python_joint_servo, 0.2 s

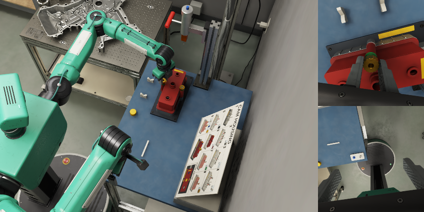R joints 127 15 -80 78 -57 114 -107, 501 -18 524, 0 0 -100, 0 -100 0, 110. L joints 70 92 -68 106 91 -91 169, 440 582 141, 0 0 -100, 42 91 0, 26. Torso joints 627. Base. Camera 747 -351 1672, -16 45 -88, 94 34 1
right.servo_j([2.208, 0.261, -1.398, 1.353, -0.995, 1.990, -1.869])
right.gripper.move(0.110)
left.servo_j([1.220, 1.614, -1.193, 1.858, 1.589, -1.594, 2.954])
left.gripper.move(0.026)
torso.move(0.627)
base.move(0.000, 0.000, 0.000)

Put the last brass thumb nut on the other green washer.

left.servo_j([1.214, 1.613, -1.198, 1.857, 1.585, -1.583, 2.954])
left.gripper.move(0.000)
